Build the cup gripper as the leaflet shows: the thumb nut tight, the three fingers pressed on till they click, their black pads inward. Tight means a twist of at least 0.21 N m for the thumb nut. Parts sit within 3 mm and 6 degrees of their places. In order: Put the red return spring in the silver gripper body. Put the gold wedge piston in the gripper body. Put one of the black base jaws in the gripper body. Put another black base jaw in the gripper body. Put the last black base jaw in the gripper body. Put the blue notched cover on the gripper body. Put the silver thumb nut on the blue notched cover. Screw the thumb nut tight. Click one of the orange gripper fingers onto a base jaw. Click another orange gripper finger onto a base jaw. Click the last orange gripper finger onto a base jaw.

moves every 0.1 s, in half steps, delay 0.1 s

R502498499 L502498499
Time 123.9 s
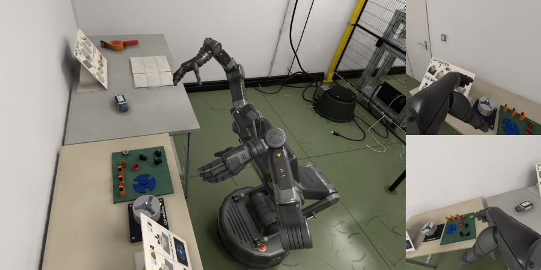C542 R496672526497561421401507509096t515488623i521606624m504606625r487607622l472604602e564697600 L519670400428564526548519585096t515512623i521394624m504394625r487393622l472396602e587695353

R504494499 L504494499
R506484501e501490502 L506484501e493494502
R510472502500500502500e505478505 L510472502500500502500e489486503
R510462502e508464508 L510462502e493476504
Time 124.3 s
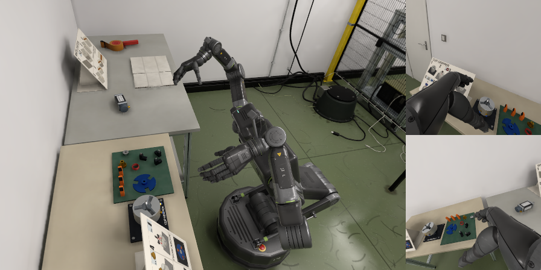C542 R496670527497561421401507509096t515488623i521606624m504606625r487607622l472604602e564696600 L519668400428564526548519585096t515512623i521394624m504394625r487393622l472396602e587695354

R508458500500500502500e513452507 L510458502500500502500e499468504
R506450499e515440506 L506450499e501462506
R504442499e516432504 L504442499e500456510
R504438501e516428502 L502438499e501452513
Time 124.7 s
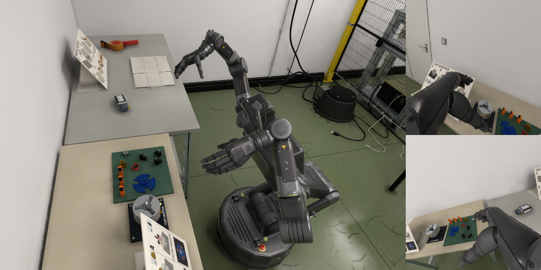C542 R498661527497560420401506509096t515488623i521606624m504606625r487607622l472604602e567687601 L521659401427563526548520585096t515512623i521394624m504394625r487393622l472396602e586688355

R502444500e516432502 L502444500e506454510
R502452499e516438504 L502452499500500502500e509458506
R502454499e513442505 L502456499e509460504
R502452499e514440503 L502452499e511458507
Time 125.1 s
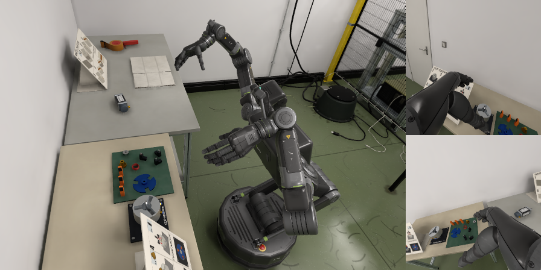C542 R498651527497561420401506509096t515488623i521606624m504606625r487607622l472604602e570674601 L521648401427563526548520585096t515512623i521394624m504394625r487393622l472396602e587679357

R502452499e514442503 L502454499e509458506
R502454500e514442503 L502454499e508458508
R500450500e514438501 L502452499e506456508
R500452498e514440501 L502452500e508458508
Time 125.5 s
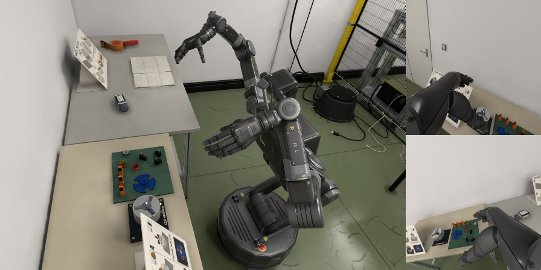C542 R498642527497560420401506509096t515488623i521606624m504606625r487607622l472604602e572662602 L521639401427563526548521585096t515512623i521394624m504394625r487393622l472396602e589671358

R500454498e512444501 L500456498e506460508
R502456499e510448502 L500458498e506462508
R500456498e510448502 L500458498e506462508
R500456498e510446502 L500456498e506460508
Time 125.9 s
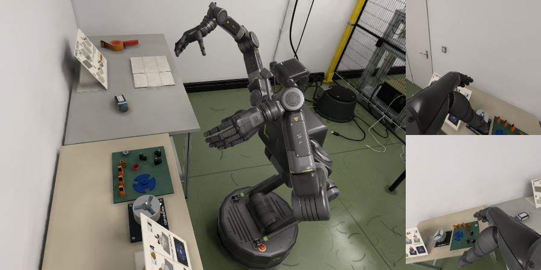C542 R498633527497561420401506509096t515488623i521606624m504606625r487607622l472604602e574651602 L521631401427563526548521585096t515512623i521394624m504394625r487393622l472396602e591663359

R500456498e508444500 L500456498e504460507
R500454498e508444500 L500454498500500498500e502458509
R499454498e508444500 L500456498e504460509
R499454498e506444499 L499458498e502460507
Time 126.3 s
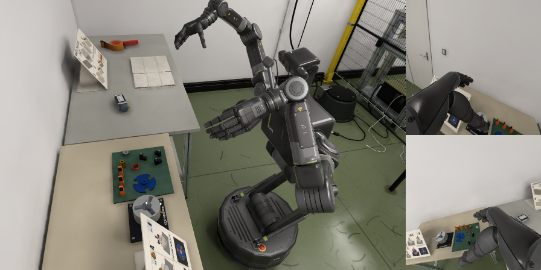C542 R498625527497561420401506509096t515488623i521606624m504606625r487607622l472604602e576640602 L521622401427563526548520585096t515512623i521394624m504394625r487393622l472396602e592656361

R499454498e506444499 L499454498e502460509
R499450498e507442498 L499450498e500458510
R499454498e504446499 L499454498e500462508
R499454498e504446499 L499456498e498464508
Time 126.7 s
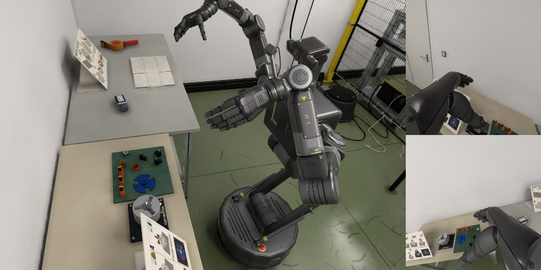C542 R497616527497561420401506509096t515488623i521606624m504606625r487607622l472604602e577629602 L520614401427564526548520585096t515512623i521394624m504394625r487393622l472396602e592648362

R499456498500500498500e502448499 L499456498e496464507
R499456498e502448499 L499458498e494464509
R499458498e502452500 L499460498e494466509
R499462498e503454503 L499464498e494470507
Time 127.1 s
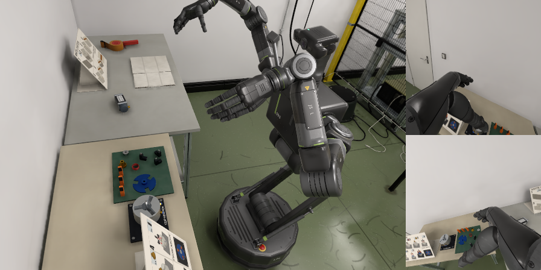C542 R497607527497561421401507509096t515488623i521606624m504606625r487607622l472604602e578619602 L520605401427564526548520585096t515512623i521394624m504394625r487393622l472396602e591641364

R499470498e501464504 L499472498500498498500e492478506
R500480498e501476504 L499482498e488490507
R500490498e500490502 Le486500507
hold
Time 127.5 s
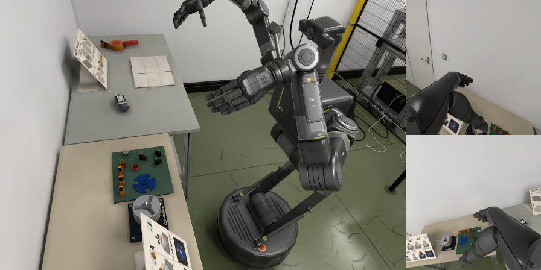C542 R496602527497561421401507509096t515488623i521606624m504606625r487607622l472604602e578612602 L519601401428564526548520585096t515512623i521394624m504394625r487393622l472396602e590636365

R500498498
hold
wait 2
L500498498 B502501501
B510505504
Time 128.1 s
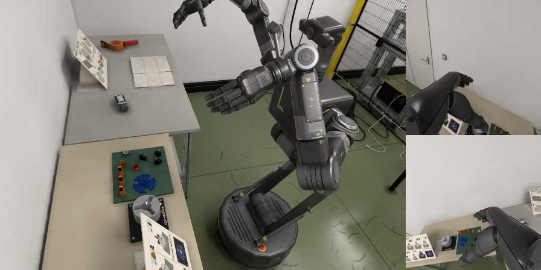C542 R496603527497561421401507509096t515488623i521606624m504606625r487607622l472604602e578611603 L519601401428564526548520586096t515512623i521394624m504394625r487393622l472396602e589637366

L499500496 B523511509
B535518514
L484508481502500499500 B544523518
B551527521
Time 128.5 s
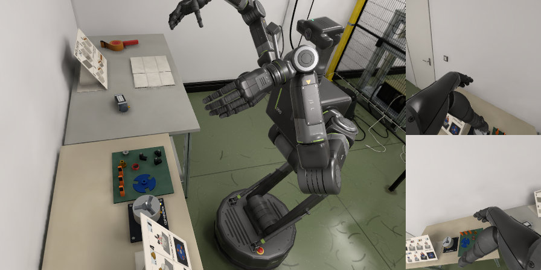C542 R490602519499560420400506506096t515488623i521606624m504606625r487607622l472604602e568611594 L516600393427564524546520587096t515512623i521394624m504394625r487393622l472396602e585637358

L500498494 B556529523
B556529523
B553528522
B547525520
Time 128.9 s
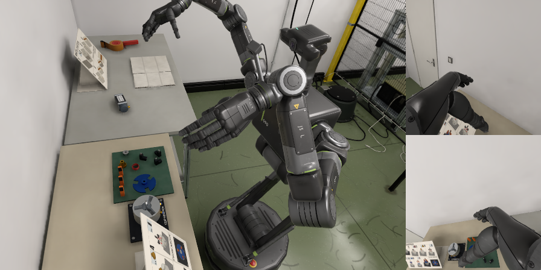C542 R467603485505561421400507499096t515488623i521606624m504606625r487607622l472604602e539611567 L502601362426564519539519590096t515512623i521394624m504394625r487393622l472396602e574637333

B540520517
B529515512
B517509507
hold
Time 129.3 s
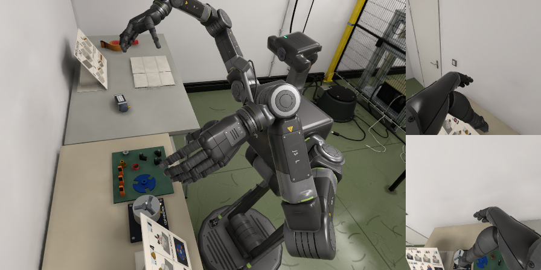C542 R455603467508561421400507495096t515488623i521606624m504606625r487607622l472604602e527612555 L496601345425564516536519591096t515512623i521394624m504394625r487393622l472396602e570637322

hold
hold
hold
hold
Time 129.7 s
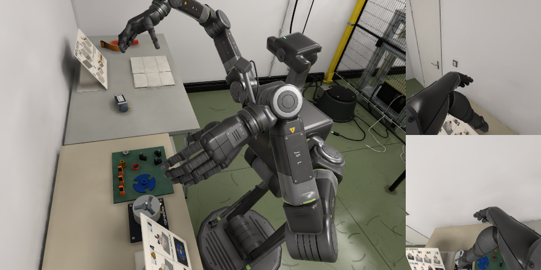C542 R456602467508561421400507494096t515488623i521606624m504606625r487607622l472604602e526612553 L497600345425564515535520591096t515512623i521394624m504394625r487393622l472396602e570637320

hold
hold
hold
hold
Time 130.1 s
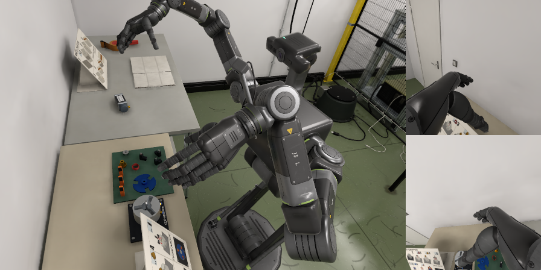C542 R455603466509561421400507494096t515488623i521606624m504606625r487607622l472604602e525611553 L495601344425564515535519592096t515512623i521394624m504394625r487393622l472396602e569637320

hold
hold
E501507
E503529
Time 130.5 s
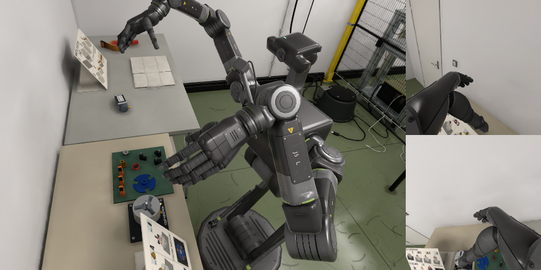C542 R455602466509561421400507494096t515488623i521606624m504606625r487607622l472604602e525611553 L496601345425564515535519592096t515512623i521394624m504394625r487393622l472396602e569637320

E507562
E510594
E513614
E512614
